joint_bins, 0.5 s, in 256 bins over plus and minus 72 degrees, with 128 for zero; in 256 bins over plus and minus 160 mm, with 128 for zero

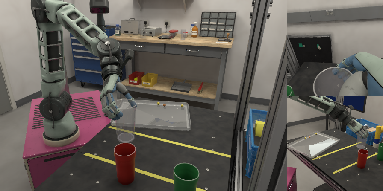R joints -67 2 -42 113 -62 33 141, 838 131 243, 57 41 -71, 58 -81 0, 57, tips 13 5 104, 18 74 105, 3 75 105, -10 74 102, -23 71 92. Camera 1380 -33 528, -85 34 -39, 37 93 0

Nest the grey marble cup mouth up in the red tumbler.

121 136 113 131 124 116 136 133 128 128 128 128 128 128 128 128 128 128 128 128 128 128 128
